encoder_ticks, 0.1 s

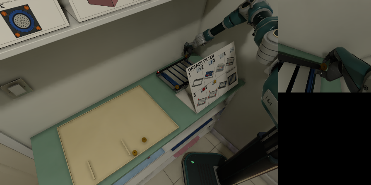R joints 81 105 -134 75 -137 18 -88, 186 -752 907, 0 -1 -100, 35 -94 1, 14, tips 14 26 124, 16 67 126, 7 44 69, -10 41 62, -22 41 56. Torso joints 845. Base. Camera 479 274 1649, 8 -65 -76, -100 -4 -7
2968,3238,520,2897,484,2250,1046,14,14,26,124,16,67,126,7,44,69,-10,41,62,-22,41,56,845,0,0,2048

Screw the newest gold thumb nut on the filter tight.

2967,3238,520,2897,485,2251,1046,16,7,25,124,24,68,126,7,44,69,-10,41,62,-22,41,55,845,0,0,2048
